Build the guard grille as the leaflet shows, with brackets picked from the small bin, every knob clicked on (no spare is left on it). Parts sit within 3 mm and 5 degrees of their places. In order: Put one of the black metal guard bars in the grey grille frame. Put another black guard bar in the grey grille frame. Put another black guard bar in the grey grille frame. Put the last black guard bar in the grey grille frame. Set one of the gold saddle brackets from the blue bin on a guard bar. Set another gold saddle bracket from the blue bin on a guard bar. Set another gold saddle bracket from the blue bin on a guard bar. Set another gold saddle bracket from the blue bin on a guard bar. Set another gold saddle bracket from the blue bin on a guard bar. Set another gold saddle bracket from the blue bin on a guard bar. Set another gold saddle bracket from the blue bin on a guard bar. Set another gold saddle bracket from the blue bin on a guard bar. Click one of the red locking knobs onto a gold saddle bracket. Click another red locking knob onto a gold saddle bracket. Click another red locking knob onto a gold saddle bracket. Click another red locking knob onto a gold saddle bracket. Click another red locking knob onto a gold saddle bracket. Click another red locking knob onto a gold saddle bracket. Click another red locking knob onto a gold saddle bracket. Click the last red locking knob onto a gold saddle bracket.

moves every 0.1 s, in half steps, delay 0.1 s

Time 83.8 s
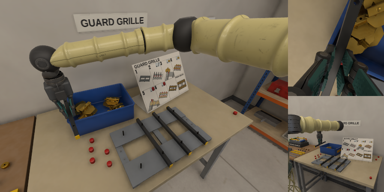C536 R423597353499600501584500555015e543522376

R592500468499504498500
R591500464499504498500
R593500463497504499500
R592500466496504498500e575498513
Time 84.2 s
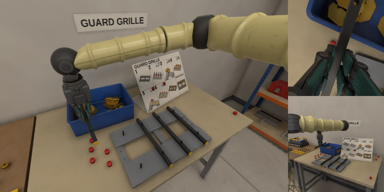C536 R443597346499600501585501552015e560521380

R592502468498504497500
R590504470499504498500
R589504468
R586508467499504498500e567498504
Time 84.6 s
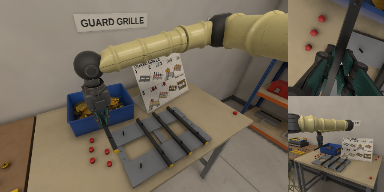C536 R463597340499600500587501550015e576520382

R580524469
R575542472
R564554477
R552562485
